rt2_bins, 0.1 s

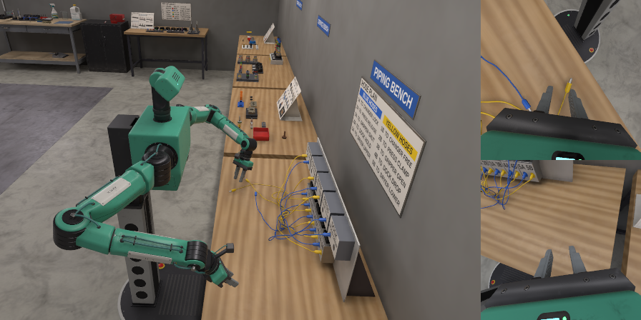R 380 -552 219, 55 27 -79, 43 -90 0, 33. L 391 280 98, -25 -26 -93, -72 70 0, 33. Base. Camera 387 -1402 1184, 1 87 -50, 100 1 3

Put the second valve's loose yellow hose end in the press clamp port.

0 128 128 128 128 128 128 177 123 131 123 127 129 119 179 128 128 128
